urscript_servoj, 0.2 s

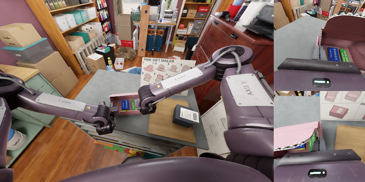R joints 101 27 -120 121 -67 -48 8, 492 -99 125, 69 -3 -72, -8 -100 -4, 2. L joints 96 26 -131 123 -51 -78 0, 493 109 119, 89 -1 -45, 1 -100 4, 2. Torso joints 788. Base. Head -9 49. Camera 133 -12 646, 65 -10 -75, -15 -99 0
servoj([1.7604, 0.4640, -2.0974, 2.1163, -1.1655, -0.8450, 0.1472]) # right
rq_move(250) # right
servoj([1.6783, 0.4594, -2.2841, 2.1468, -0.8969, -1.3612, -0.0023]) # left
rq_move(250) # left
set_torso([0.788])
set_base([0.000, 0.000, 0.0000])
set_head([-0.1485, 0.8508])

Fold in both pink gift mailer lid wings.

servoj([1.7612, 0.4658, -2.0962, 2.1157, -1.1643, -0.8425, 0.1469]) # right
rq_move(195) # right
servoj([1.6755, 0.4610, -2.2819, 2.1442, -0.8975, -1.3597, -0.0026]) # left
rq_move(255) # left
set_base([0.000, 0.000, 0.0001])
